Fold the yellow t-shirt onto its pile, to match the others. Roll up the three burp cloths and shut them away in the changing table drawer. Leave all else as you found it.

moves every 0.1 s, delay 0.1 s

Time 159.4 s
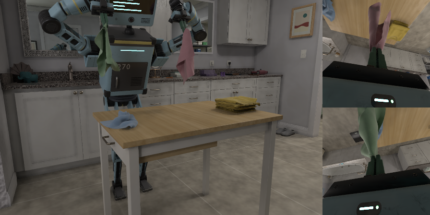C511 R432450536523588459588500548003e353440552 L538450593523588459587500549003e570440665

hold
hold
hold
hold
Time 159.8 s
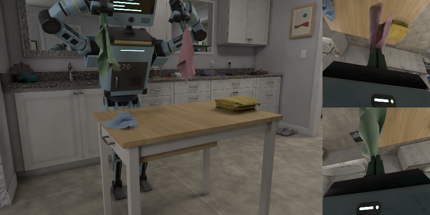C511 R432450536523588459588500548003e353440552 L538450593523588459587500549003e570440665

hold
hold
hold
hold
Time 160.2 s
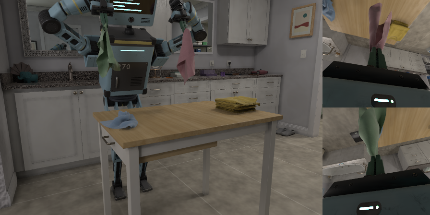C511 R432450536523588459588500548003e353440552 L538450593523588459587500549003e570440665

hold
hold
hold
hold
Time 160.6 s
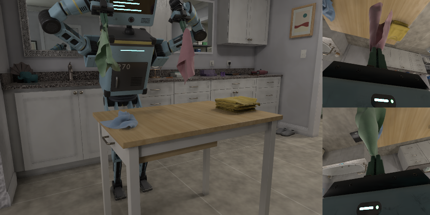C511 R432450536523588459588500548003e353440552 L538450593523588459587500549003e570440665

hold
hold
hold
hold
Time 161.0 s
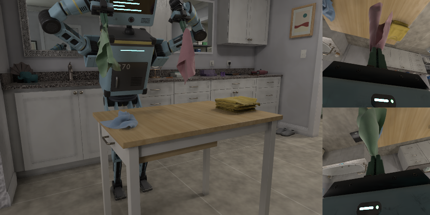C511 R432450536523588459588500548003e353440552 L538450593523588459587500549003e570440665

hold
hold
hold
hold
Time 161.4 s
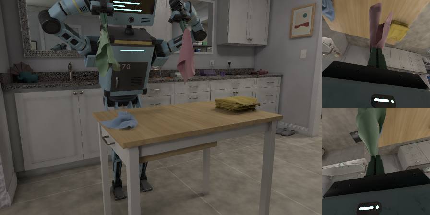C511 R432450536523588459588500548003e353440552 L538450593523588459587500549003e570440665

hold
hold
hold
hold
